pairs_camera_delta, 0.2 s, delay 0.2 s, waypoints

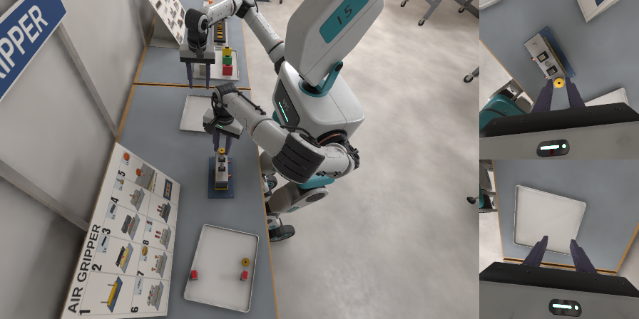R -171 -317 974, -10 55 83, -99 -1 -12, 58. L -67 -38 863, -11 56 82, -93 -35 11, 32. Base. Camera 1676, 10 -55 -83

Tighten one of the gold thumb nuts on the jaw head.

R: position x=+0 y=+0 z=+0 rotation rx=-0.1 ry=+0.0 rz=+0.0 | L: position x=+0 y=+1 z=+2 rotation rx=+0.8 ry=-4.4 rz=-6.6 grip=-32 | base forward=+0 left=+0 turn_left=+0.0
